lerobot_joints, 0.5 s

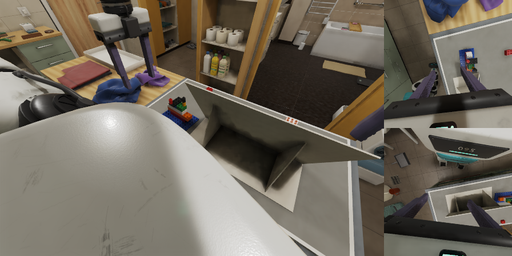R joints 121 14 -66 94 -54 115 -85, 304 -32 392, 0 0 -100, 1 100 0, 128. L joints 44 133 -36 117 124 -90 -77, 220 496 259, 0 0 -100, 97 24 0, 80. Torso joints 404. Base. Head 54 49. Camera 115 64 490, 38 54 -75, 81 -58 0
{"right_j1.pos": 120.7, "right_j2.pos": 14.1, "right_j3.pos": -66.0, "right_j4.pos": 93.7, "right_j5.pos": -54.5, "right_j6.pos": 115.2, "right_j7.pos": -85.2, "right_grip.pos": 100, "left_j1.pos": 44.4, "left_j2.pos": 132.9, "left_j3.pos": -35.8, "left_j4.pos": 117.5, "left_j5.pos": 123.8, "left_j6.pos": -90.3, "left_j7.pos": -76.9, "left_grip.pos": 62, "t1.pos": 403.7, "forward.pos": 0.0, "left.pos": 0.0, "turn_left.pos": 0.0, "pan.pos": 54.5, "tilt.pos": 48.7}

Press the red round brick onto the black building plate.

{"done": true}
